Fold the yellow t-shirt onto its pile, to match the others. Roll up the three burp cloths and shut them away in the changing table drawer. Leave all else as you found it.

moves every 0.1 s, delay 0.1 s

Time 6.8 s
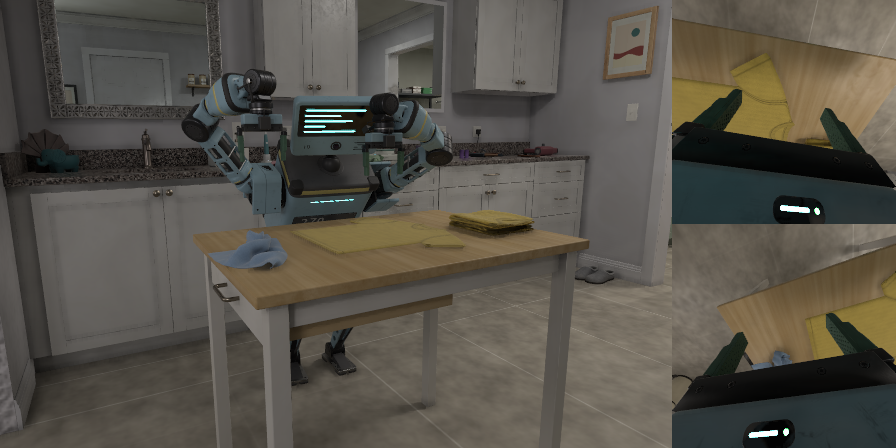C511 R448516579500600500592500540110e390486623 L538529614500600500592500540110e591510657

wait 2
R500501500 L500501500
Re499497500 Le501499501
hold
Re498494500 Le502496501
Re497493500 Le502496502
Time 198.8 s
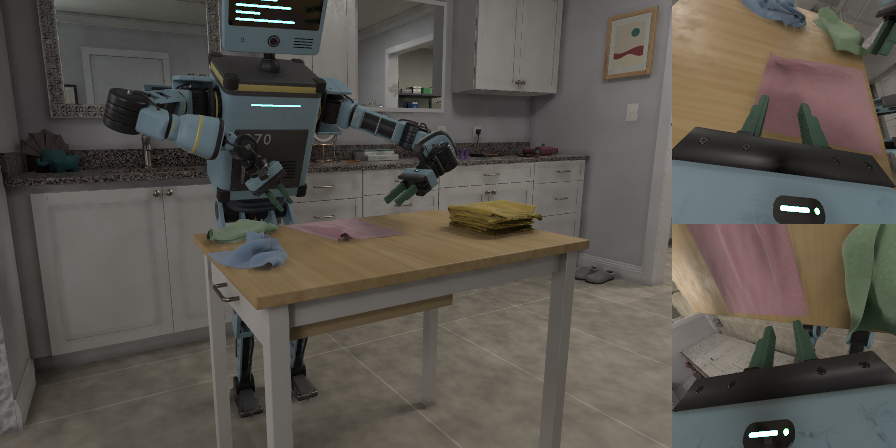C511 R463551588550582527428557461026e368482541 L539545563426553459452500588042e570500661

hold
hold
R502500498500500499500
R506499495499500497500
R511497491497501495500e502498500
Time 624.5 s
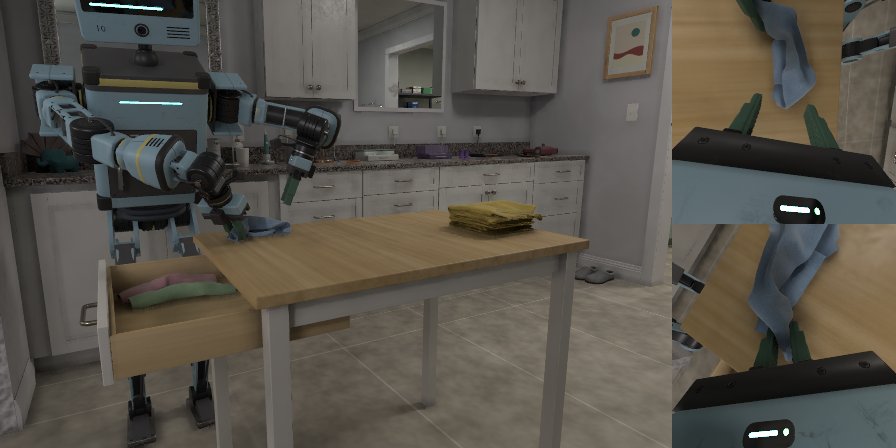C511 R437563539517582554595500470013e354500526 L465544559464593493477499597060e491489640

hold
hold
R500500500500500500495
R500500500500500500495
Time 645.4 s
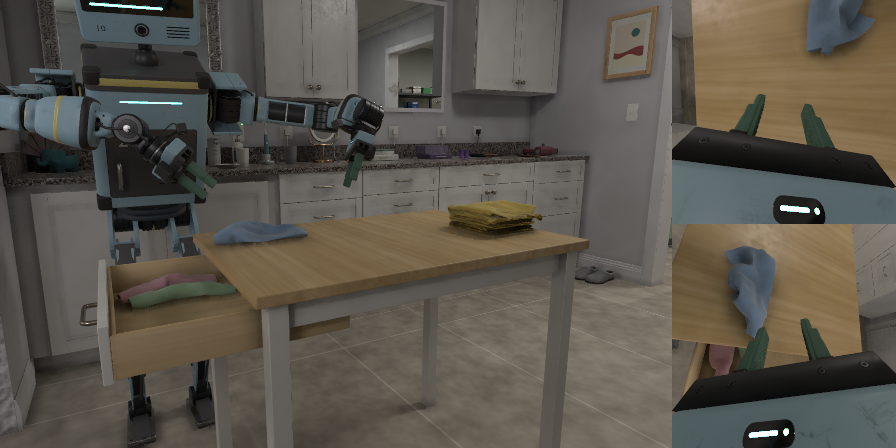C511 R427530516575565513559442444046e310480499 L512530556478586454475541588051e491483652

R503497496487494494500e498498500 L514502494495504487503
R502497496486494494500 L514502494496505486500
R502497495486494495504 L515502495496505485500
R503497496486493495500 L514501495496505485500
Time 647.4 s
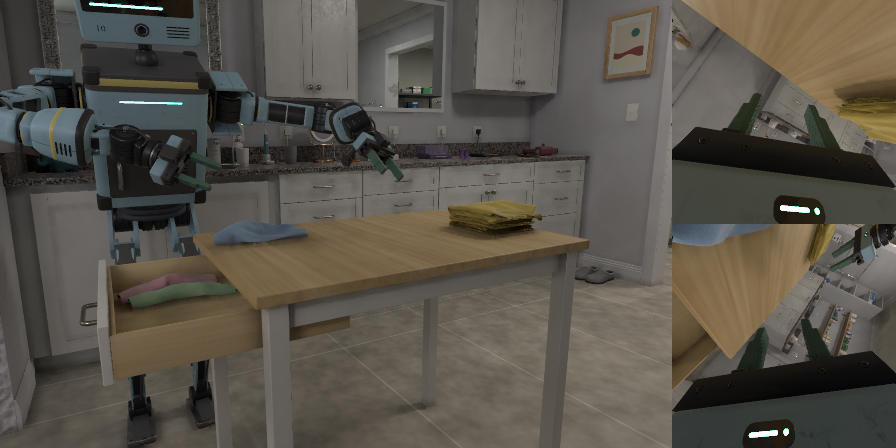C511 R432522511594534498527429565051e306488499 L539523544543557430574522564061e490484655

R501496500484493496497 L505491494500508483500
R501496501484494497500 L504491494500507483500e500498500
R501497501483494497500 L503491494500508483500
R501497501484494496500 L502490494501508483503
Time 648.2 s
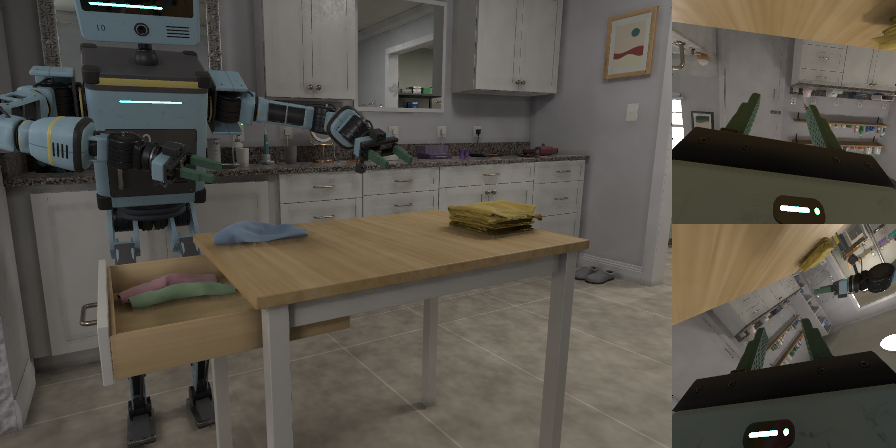C511 R433519512597524502507465593048e304491500 L541516539549536421587480545061e490485655

R500498502484494497500 L499491494501507483500
R501498503484494496500 L497492494501507483500
R500498503484494496500 L496492495501508484500
R500499503484495497500 L495492495501508484500
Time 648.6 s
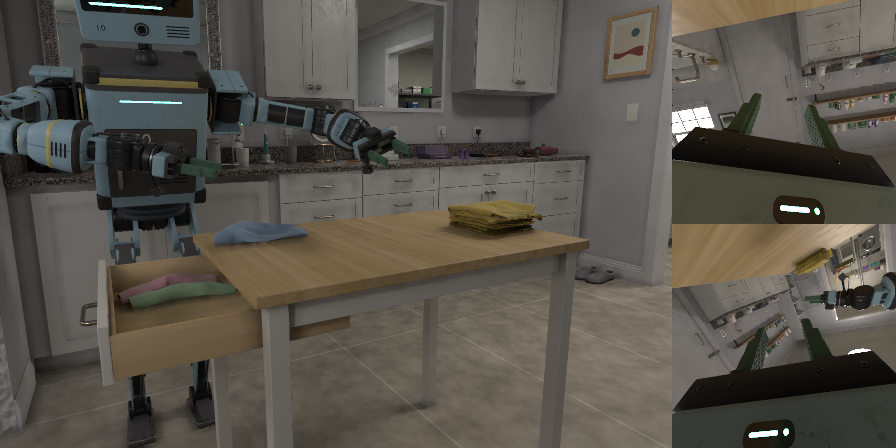C511 R433518513598519506497489599048e304493501 L541512536548525416584457535061e490486655

R500498503484495497500 L495492495501507483505
R500499503484494497500 L494493494502507483500
R500499503485494497500 L494493495502507484497
R500500502491497498500 L497496497501504490500
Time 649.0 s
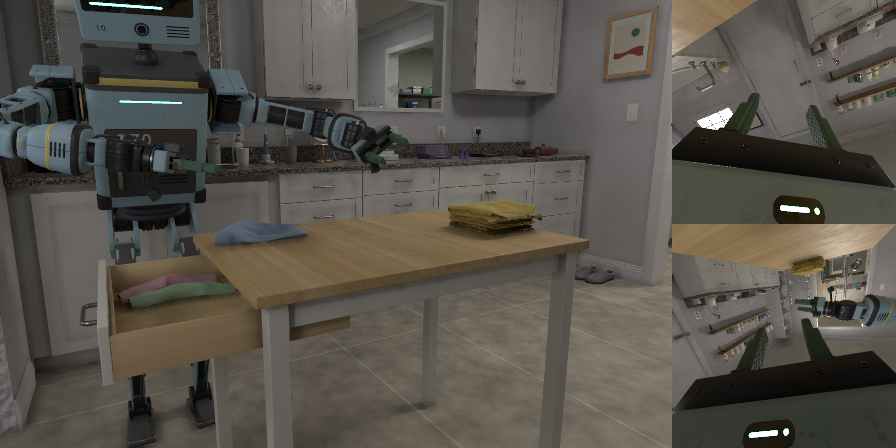C511 R433517515598516510488514598048e303495501 L538508534543516411573436524066e489489655

R500500501 L499499499
hold
hold
hold
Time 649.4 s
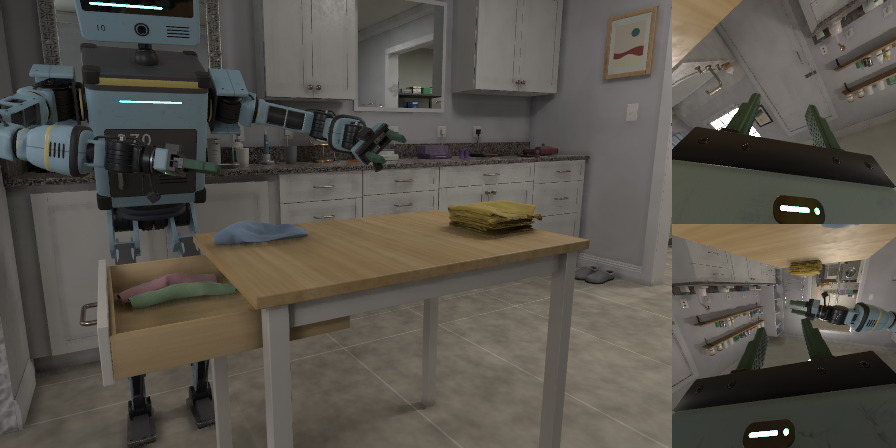C511 R433517515598515510487519597048e303495501 L538508533542514410570432522063e489489655

hold
R500500502493497499500 L497497498500504493500
R499499503486495497504 L493495496501507485500
R499500504484494497500 L491496496502507483500
R499501504484494497497 L491495496502507483504
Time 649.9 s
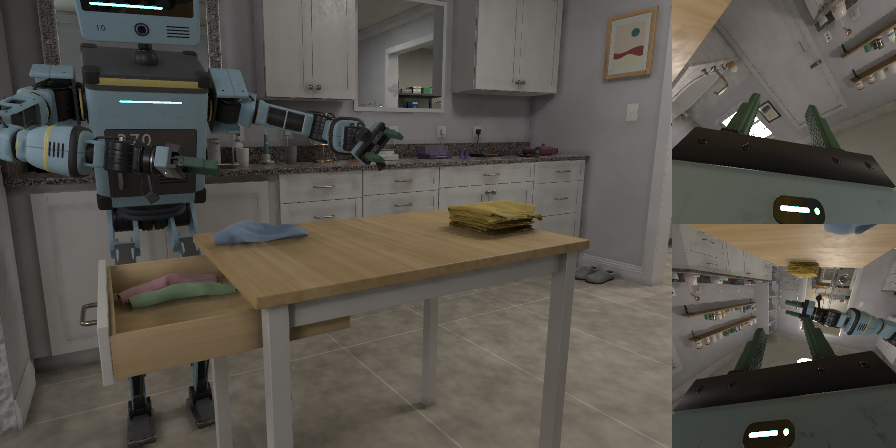C511 R432517516598514514482535592052e303496502 L535506532537509407559421516063e489492655

R499501504484494497500 L490495496501508483500
R499501504484494497500 L490496496501508483500
R499500503484494497500 L489497496501508483500
R499501503484495497500 L488497496501508483500
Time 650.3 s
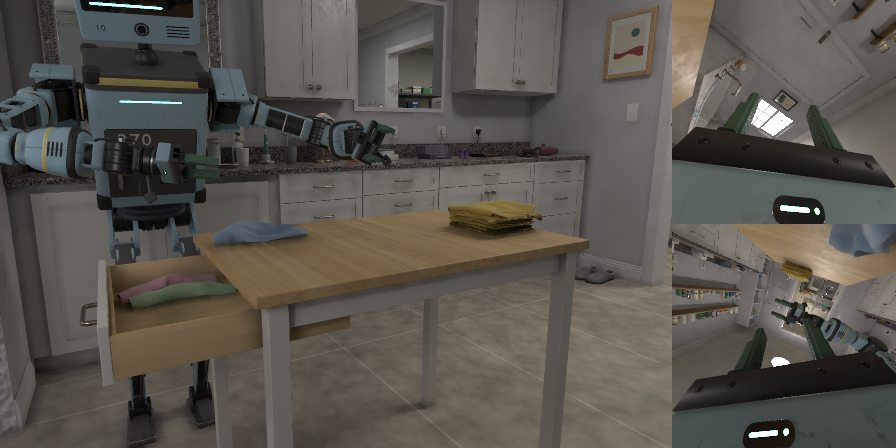C511 R432518518597513520476557579050e303498502 L531504530527503404538408508067e487498655

R499502504484495497500 L488499497501508483500
R499502504484494497500e499511503 L488499497501508483500
R499502504484494497500e499512504 L487500497501508483503
R498503504484494497500e499509503 L486500497501508484500
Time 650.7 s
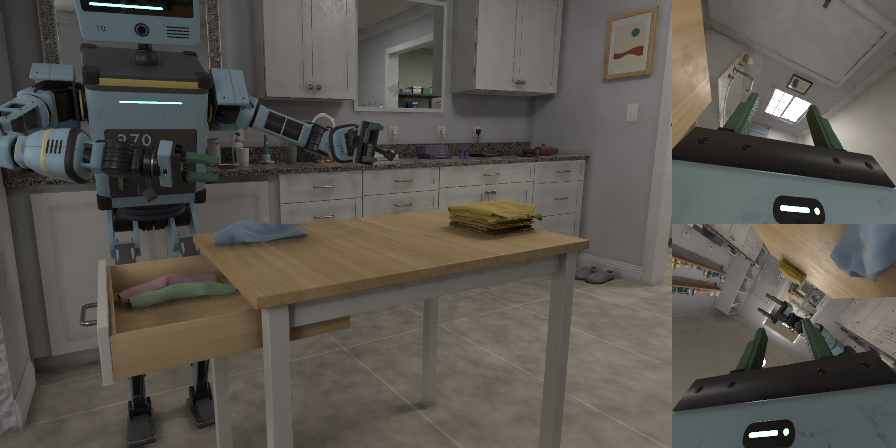C511 R431519519596514525473576560049e302502503 L525504529515500401513401502071e485504654

R499501504484494496500e500506503 L487499498501508483496
R498504504484494497500 L486502498501508483497
R498503504484494497500 L486502499500508484500e495513496
R498504503484493497500 L486504499501509484500e495513496
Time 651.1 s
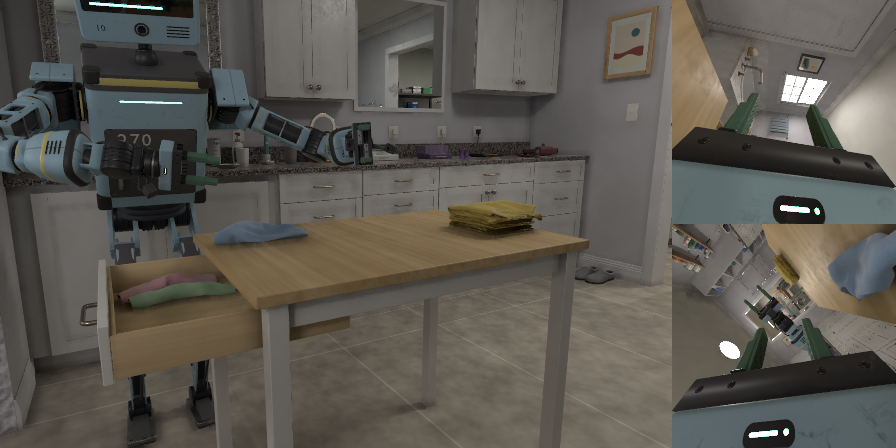C511 R431520521594516530473589537049e302504504 L519504528503499400488401501067e483508652

R498504503484493497500 L486505500501509483500e496509496
R498503503484494496500 L486503500500509483500
R498504504484494497500 L485505501500509484504
R498505503484493497500 L485507501501509484500
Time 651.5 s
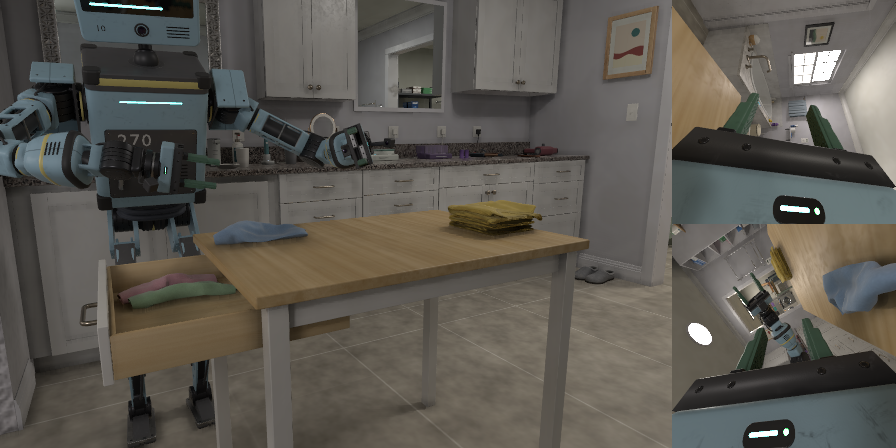C511 R430521523592519535476596511049e302506505 L513506528489501401463407503071e482511651

R498505503484493497500 L486507501501509484500
R498506503485494497504 L486507502500509485500
R498505502484493497500 L486508503500510484500
R497506502484493497500 L486509503500510484500
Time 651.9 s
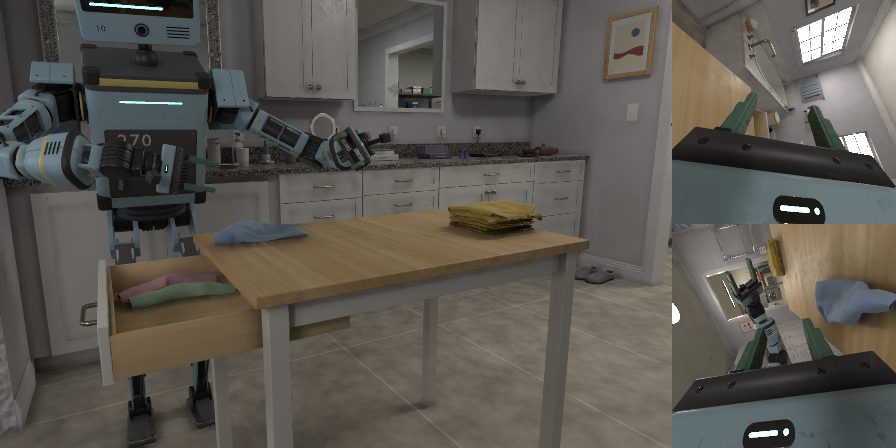C511 R429524524589523539481597485053e303508506 L506510529476506403443419509071e481512649

R497505502484493497497 L486509504500510485503
R497506502484493497500 L487510505501510485500
R498506502484493497500 L487511505501511485500
R497507502484492497500 L487512506500511485497
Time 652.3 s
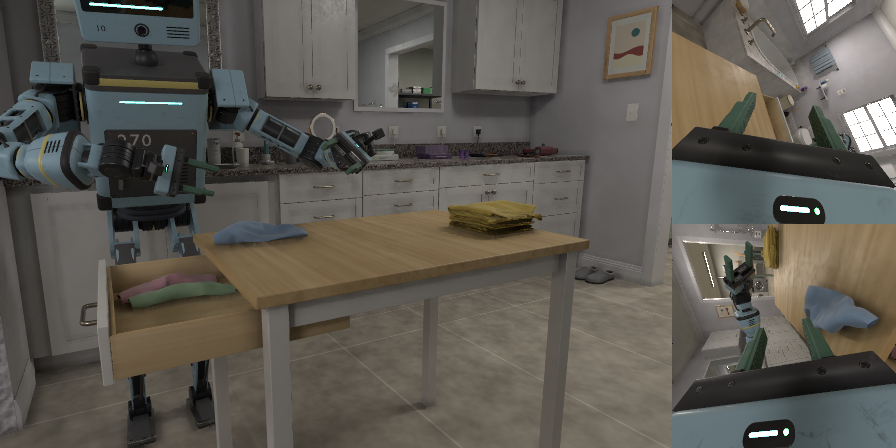C511 R428527524586529542489591460050e303508506 L500514531464514408427434518074e482512648

R497507501484492498500 L488513507500511485500
R497507501484493498500 L489513507500512485500
R497507501484493497500 L489512508500512486507
R496508501485492497500 L489512508500511487500
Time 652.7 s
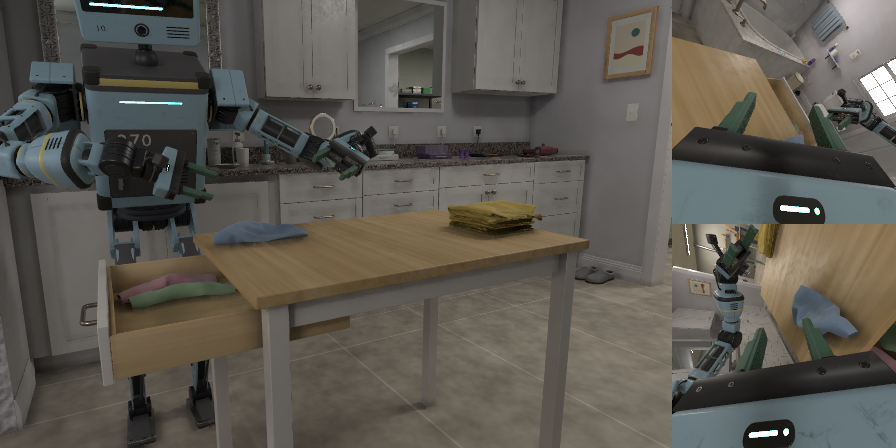C511 R426530525582536544498579438050e304508506 L495520534452524415419451532074e482512647

R496508500485492498500 L490513508500511487500
R497508500485492498500 L491513509500512487500
R498507500486493498500 L492512509501511488500
R497507499486493498500 L493512509501511488500
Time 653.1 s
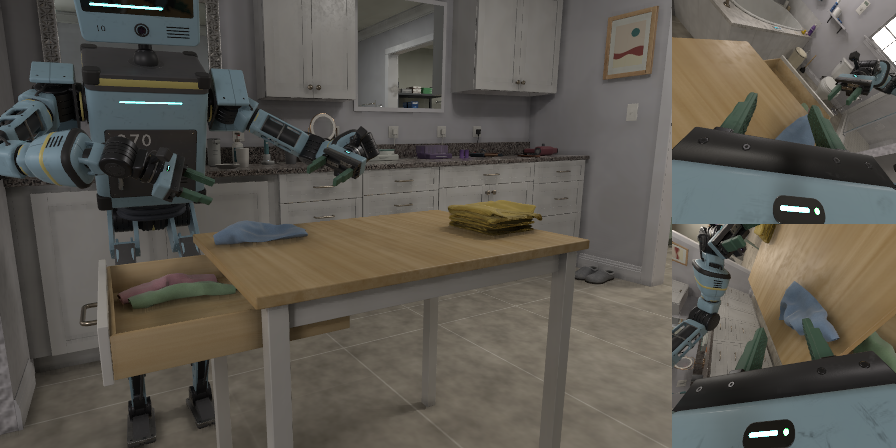C511 R425533525579543544509563423050e305507506 L491525538444534424417467546071e482511646

R497507499486493499500 L493512510500511489500
R497508499487493499500 L494512510500511490505
R497508499487493498500 L494512510501511490500
R497507499488493498500 L495511510501511490503
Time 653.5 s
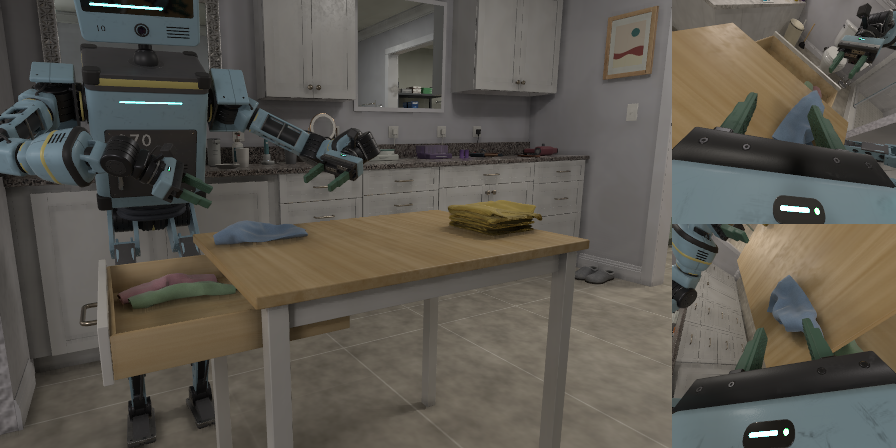C511 R423537524575551543521543412050e305506505 L488531543438545436423482561076e483510645

R497507499488493499500 L496511511501511491500
R497507498488493499505 L496511511501510492500
R497507498488493499500 L497511510500510492500
R497506498488493499497 L497511510500511492500
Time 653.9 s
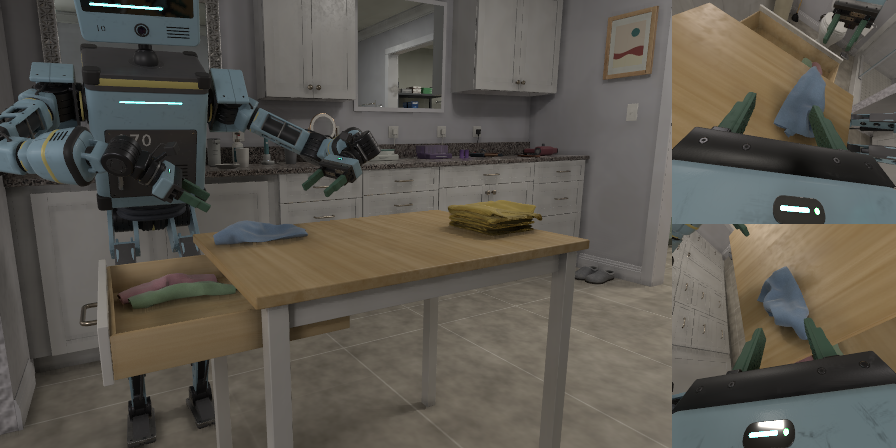C511 R422539524572556541530528409055e306505505 L487535547436553445430490571074e484509644

R498506498489493500500 L497511510501511492500
R498507498489493500500 L498510511501510492500
R497507498489493499500 L499510511501510493500
R497506498489493499500 L499509512502510493505
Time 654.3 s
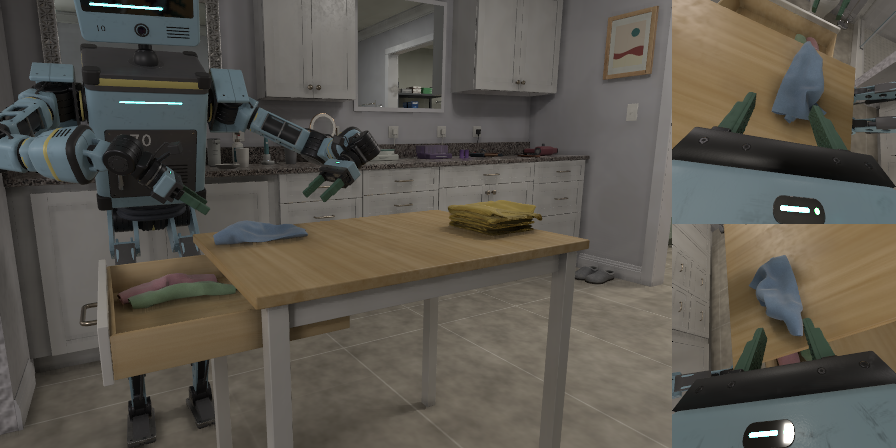C511 R421542523568562539540512409052e307503504 L486540551434561456442496581074e484508643

R497506497489494500500 L499509512502510493500
R498506497490494500500 L500508511501510494500
R498504498494496500500 L500505506501506497497
hold
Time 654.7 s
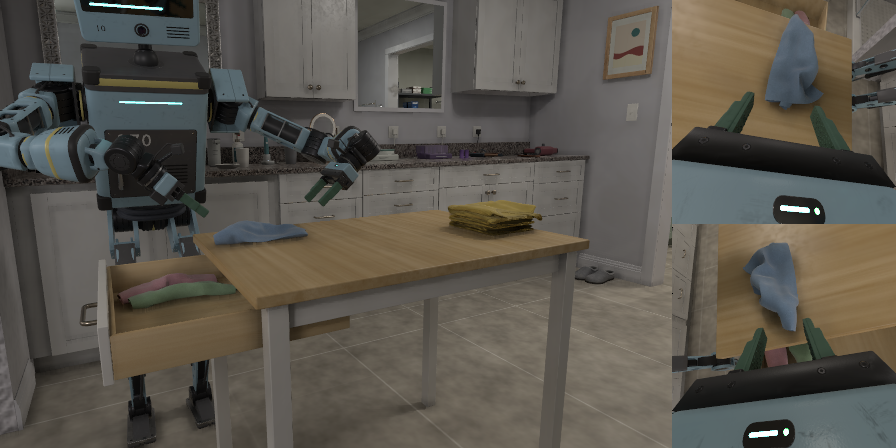C511 R420545522565567536548500412052e307502504 L485543556434567466453499588076e484507642

hold
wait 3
R502504501 L497505499
R505508502 L494509497
R506511504 L491513495
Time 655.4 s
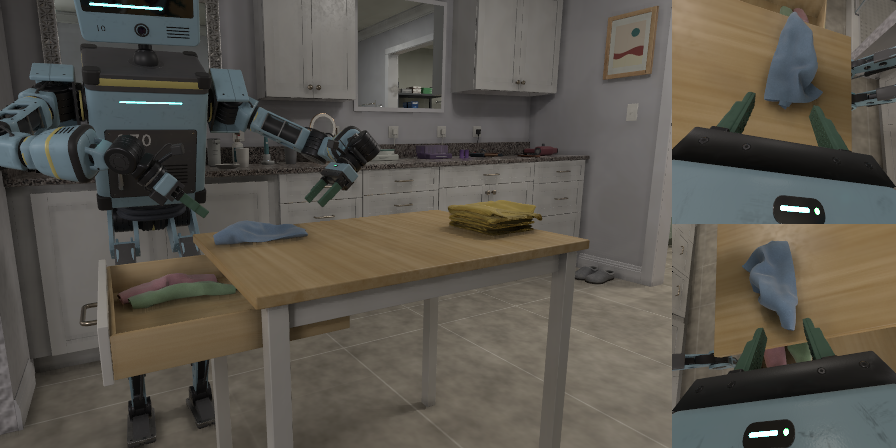C511 R421546522565567535548500412052e308503504 L484545555434567466453498588076e484508642

R507512504 L491514494
R507514504 L490515494
R507515505 L490515494
R507514504 L490515495
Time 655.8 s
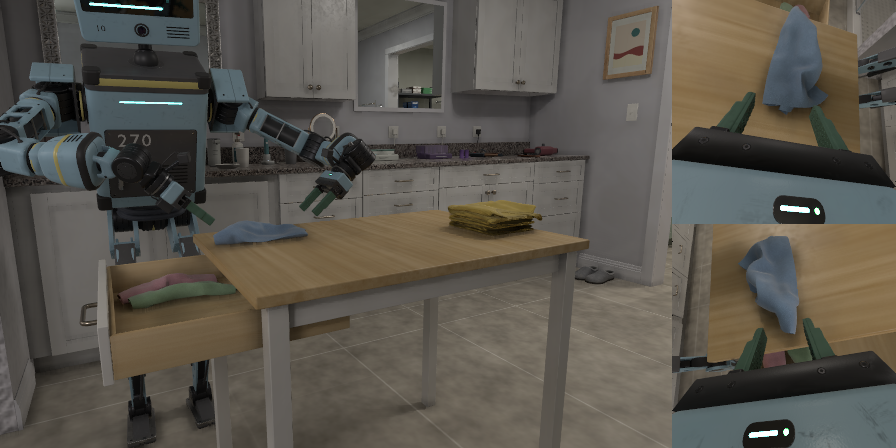C511 R424551524565567536548500412052e312506506 L480551553434567466453498588076e482512641

R507513503 L492513495
R506512503 L493512496
R506511503 L493511497
R506510504 L494511497
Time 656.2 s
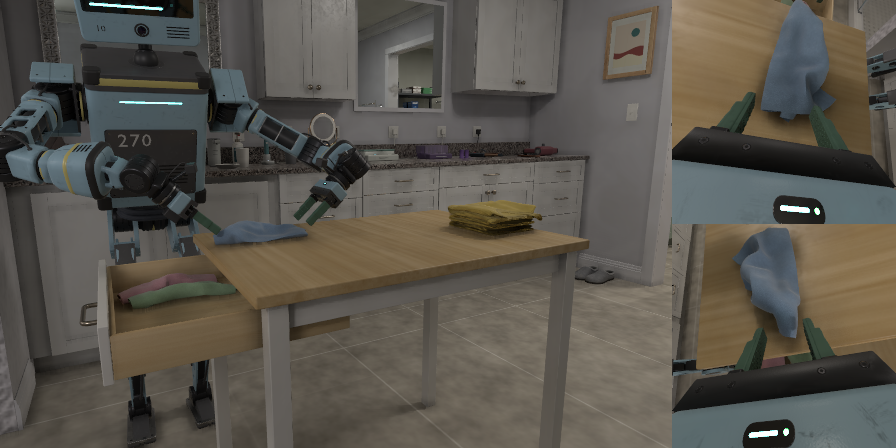C511 R426557525565567535548500412052e315509508 L477556551434567466453498588076e481514640

R505509503 L495510497
R505508502 L495509498
R505507502 L495508498
R503507502 L496507498
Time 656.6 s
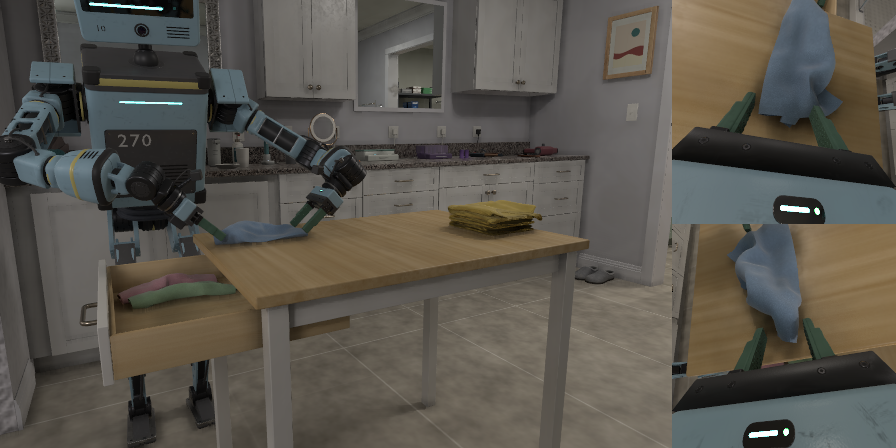C511 R429561526565567535548500412052e317511510 L474561550434567466453498588076e480516639

R502506502 L497505498
R502504501 L498504499
R502503501 L499504500
hold
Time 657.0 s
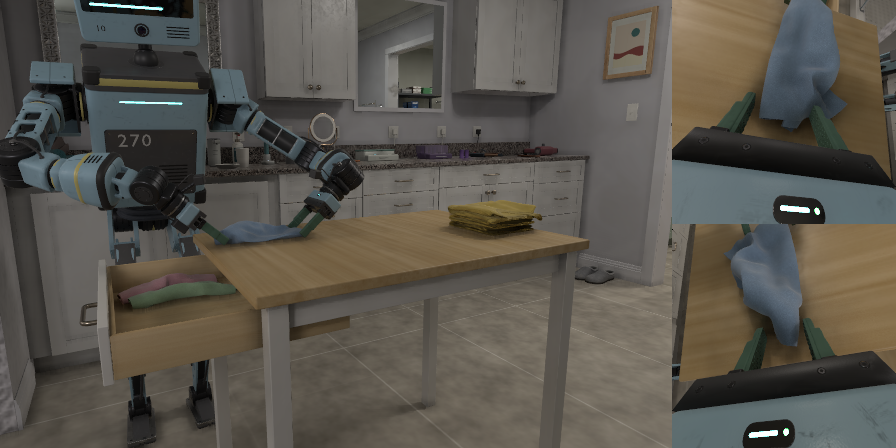C511 R430563527565567535548500412052e318512511 L473563549434567466453498588076e479517638

hold
R500500500500500500494 L500500500500500500490
hold
hold
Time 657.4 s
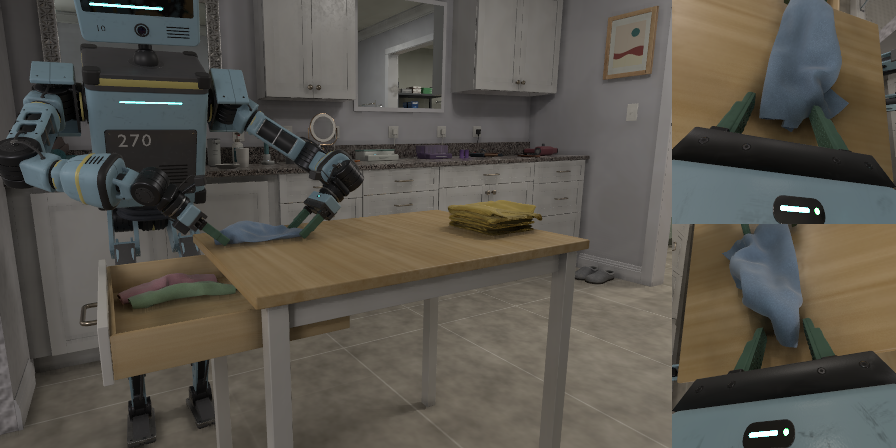C511 R430563527565567535548500412045e319512511 L473563549434567466453498588066e479517638

hold
R500500500500500500493 L500500500500500500490
hold
hold
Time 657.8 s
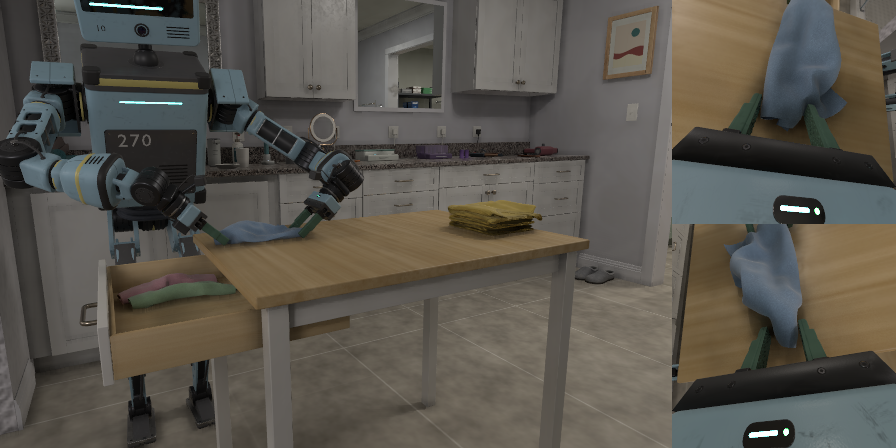C511 R430563527565567535548500412039e319512511 L473563549434567466453498588056e479517638

hold
R500500500500500500494 L500500500500500500490
hold
hold
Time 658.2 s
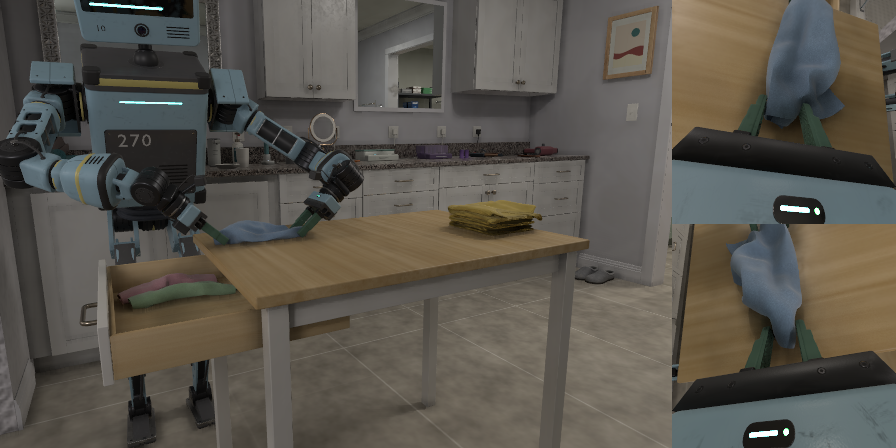C511 R430563527565567535548500412033e319512511 L473563549434567466453498588046e479517638

hold
R500500500500500500493 L500500500500500499490
hold
L500500500500500500500
hold
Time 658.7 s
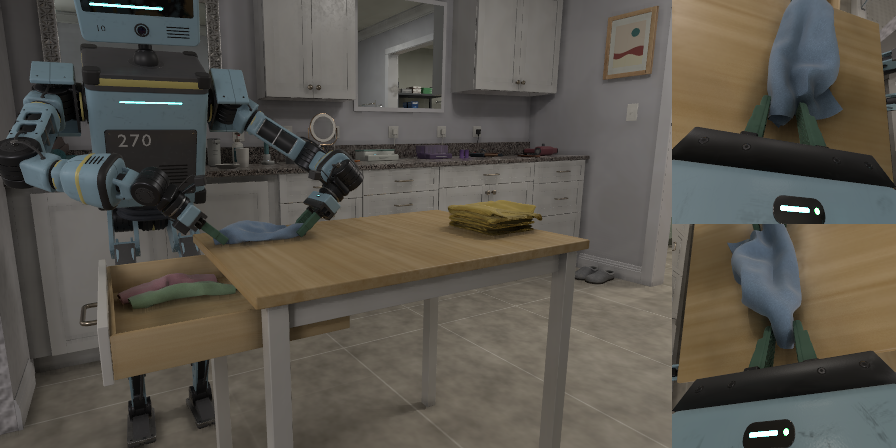C511 R430563527565567535548500412026e319512511 L473563549435568466453498588036e479517638

hold
R500500500500500500494 L500500500500500500492
hold
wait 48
R500500500500500500493 L500500500500500500490
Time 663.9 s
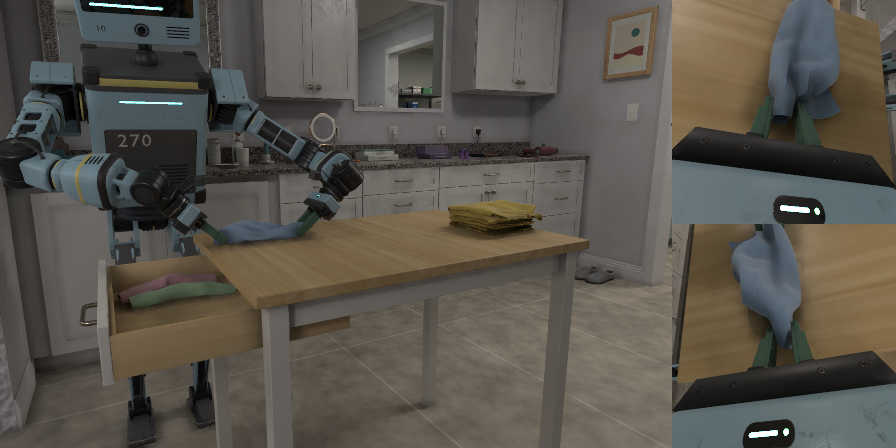C511 R430563527565567535548500412020e319512511 L473563549435568466453498588029e479517638

hold
hold
hold
R500500500500500500496 L500500500500500500491
